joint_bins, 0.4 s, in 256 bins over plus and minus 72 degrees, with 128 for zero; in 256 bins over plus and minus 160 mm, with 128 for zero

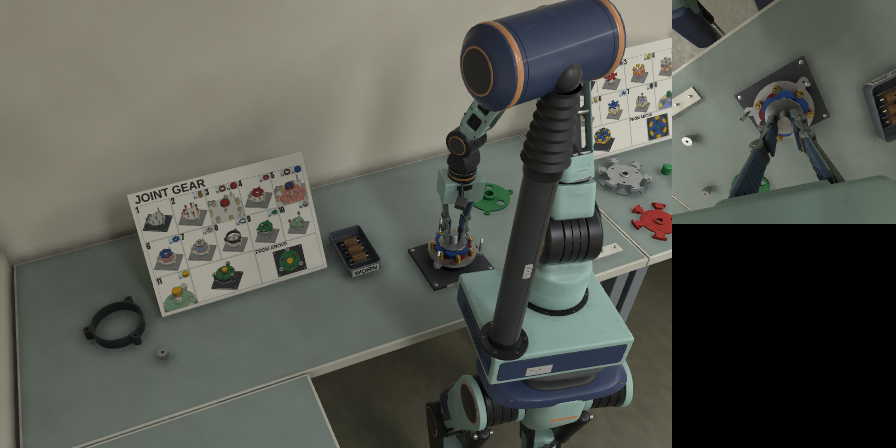R joints 3 23 21 137 -21 23 38, 344 90 101, 1 0 -100, 3 100 0, 23. Torso joints 396. Base. Camera -797 543 1224, 73 -10 -67, -16 -99 -2

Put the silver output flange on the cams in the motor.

128 128 128 128 128 128 128 75 128 128 128 128
